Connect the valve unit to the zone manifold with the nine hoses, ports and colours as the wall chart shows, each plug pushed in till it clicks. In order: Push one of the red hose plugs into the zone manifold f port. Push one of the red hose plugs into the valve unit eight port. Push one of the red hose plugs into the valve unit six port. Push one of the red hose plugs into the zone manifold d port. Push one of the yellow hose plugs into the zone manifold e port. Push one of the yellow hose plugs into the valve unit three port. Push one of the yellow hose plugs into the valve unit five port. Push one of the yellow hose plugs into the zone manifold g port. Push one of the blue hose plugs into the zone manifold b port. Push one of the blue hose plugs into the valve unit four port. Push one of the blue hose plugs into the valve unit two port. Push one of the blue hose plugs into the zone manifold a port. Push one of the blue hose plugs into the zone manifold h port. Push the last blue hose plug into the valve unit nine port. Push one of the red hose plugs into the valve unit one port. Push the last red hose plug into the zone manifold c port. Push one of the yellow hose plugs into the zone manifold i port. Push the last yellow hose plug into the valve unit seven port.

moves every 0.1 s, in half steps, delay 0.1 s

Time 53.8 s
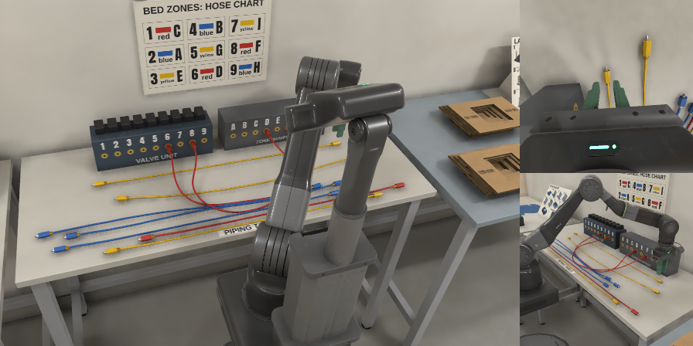C541 R581743582500600500533500405025e544649505

hold
R498496499
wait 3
R499516496
R499532494
R501542494
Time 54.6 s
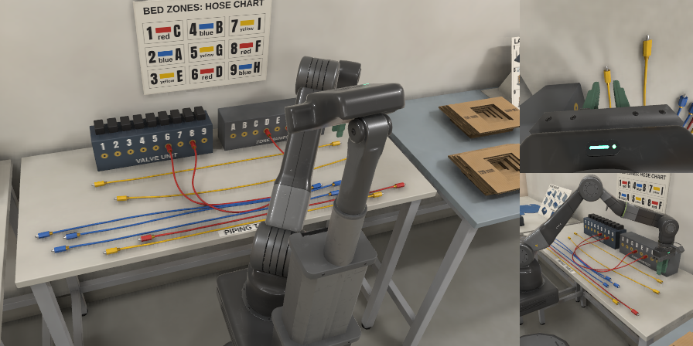C541 R581744582500600500533500405025e544649506

R501542496
R500536498
R498526499
R497512497
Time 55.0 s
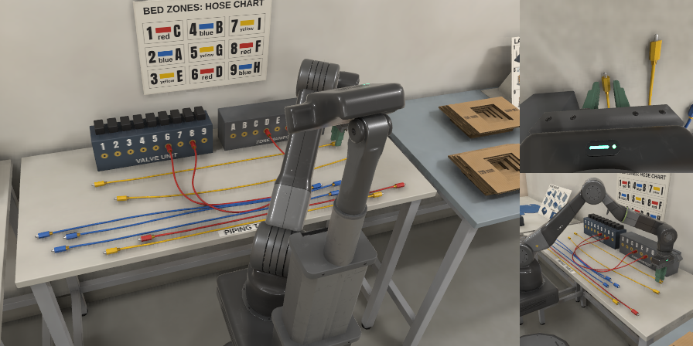C541 R581754582500600499533500405025e545652508

hold
R500498498
R500498498500500500475
hold
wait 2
